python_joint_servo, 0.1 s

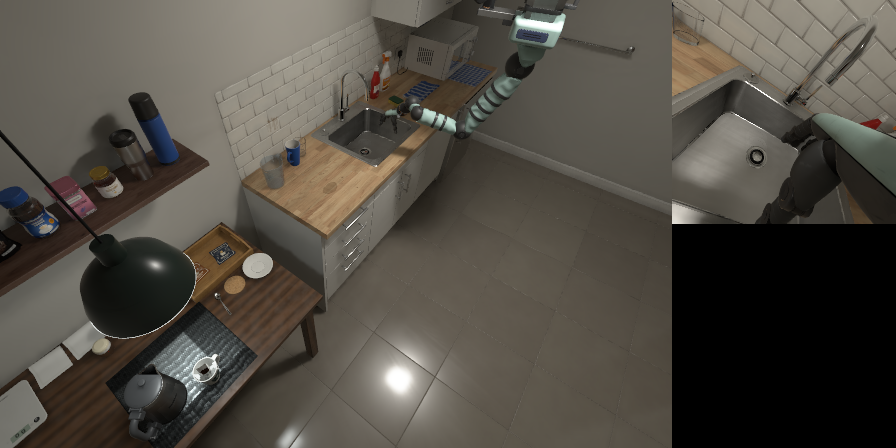R joints -13 17 96 57 -66 -30, 551 11 273, 5 -2 -100, 95 -31 5, 96, tips 15 -12 123, 25 101 126, 5 106 125, -16 106 122, -39 101 104. Torso joints 533. Base. Camera -12 1636 1397, 32 -56 -77, -87 -49 -1
arm.servo_j([-0.235, 0.290, 1.670, 0.992, -1.160, -0.516])
arm.gripper.move(0.096)
arm.move_thumb(0.015, -0.012, 0.123)
arm.move_index(0.025, 0.101, 0.126)
arm.move_middle(0.005, 0.106, 0.125)
arm.move_ring(-0.016, 0.106, 0.122)
arm.move_little(-0.039, 0.101, 0.104)
torso.move(0.533)
base.move(0.000, 0.000, 0.000)

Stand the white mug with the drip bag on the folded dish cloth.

arm.servo_j([-0.236, 0.291, 1.669, 0.994, -1.159, -0.516])
arm.move_index(0.026, 0.105, 0.124)
arm.move_little(-0.040, 0.102, 0.103)
base.move(0.014, 0.032, 0.020)
